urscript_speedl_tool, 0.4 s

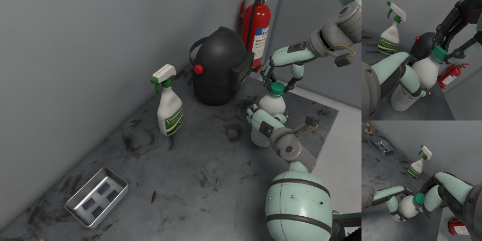R 239 469 515, 0 100 1, -91 0 43, 29, tips 15 25 124, 21 69 126, 4 68 125, -12 62 122. L 244 566 521, 46 41 79, 86 0 -51, 64, tips 15 -9 124, 20 -86 125, 3 -88 125, -13 -90 121. Camera 1571, -4 76 65, 100 6 0

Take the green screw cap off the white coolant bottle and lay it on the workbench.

speedl(in_tool([-0.001, -0.002, -0.003, 0.01, -0.02, -1.43]), a=5) # right
rq_move(219) # right
set_thumb([0.000, 0.000, 0.000]) # right
set_index([0.000, 0.000, 0.000]) # right
set_middle([0.000, 0.000, 0.000]) # right
set_ring([0.000, 0.000, 0.000]) # right
speedl(in_tool([0.000, 0.000, -0.003, -0.23, 0.02, 0.11]), a=5) # left
rq_move(126) # left
set_thumb([0.000, 0.000, 0.000]) # left
set_index([0.000, 0.000, 0.000]) # left
set_middle([0.000, 0.000, 0.000]) # left
set_ring([0.000, 0.000, 0.000]) # left
